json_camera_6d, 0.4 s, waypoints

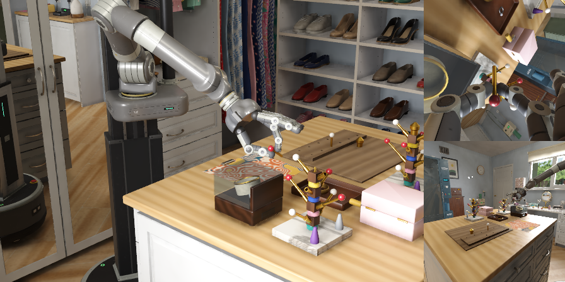R 179 23 1729, 67 74 -8, 69 -66 -30, 3, tips 0 -14 176, 30 98 175, 0 12 178, -30 98 176. Base. Camera 823, -2 -94 -34
{"arm": {"position": [0.179, 0.023, 1.729], "rotation": [0.280, -0.146, 0.949, 0.691, -0.656, -0.305], "gripper": 0.003, "thumb": [0.000, -0.014, 0.176], "index": [0.030, 0.098, 0.175], "middle": [0.000, 0.012, 0.178], "ring": [-0.030, 0.098, 0.176]}, "base": [0.000, 0.000, 0.000]}

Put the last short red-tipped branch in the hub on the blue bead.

{"arm": {"position": [0.182, 0.066, 1.587], "rotation": [0.279, -0.146, 0.949, 0.687, -0.660, -0.304], "gripper": 0.000, "thumb": [0.000, -0.009, 0.173], "index": [0.030, 0.099, 0.175], "middle": [0.000, 0.003, 0.174], "ring": [-0.030, 0.098, 0.176]}, "base": [0.000, 0.000, 0.000]}
